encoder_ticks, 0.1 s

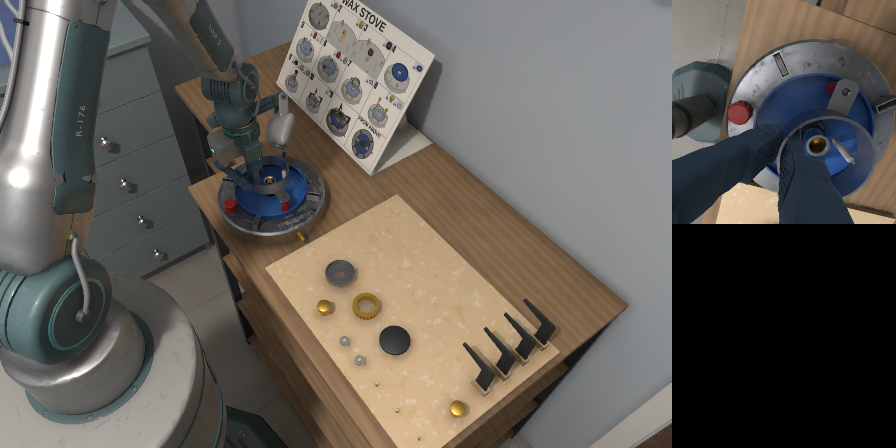R joints -25 36 120 -2 22 125, 452 195 99, 2 0 -100, 99 -14 2, 4. Torso joints 247. Camera 70 -460 893, 43 45 -78, 72 -69 -1
1762,2461,3416,2031,2303,3468,4,247

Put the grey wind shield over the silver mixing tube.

1763,2465,3415,2030,2300,3468,0,247
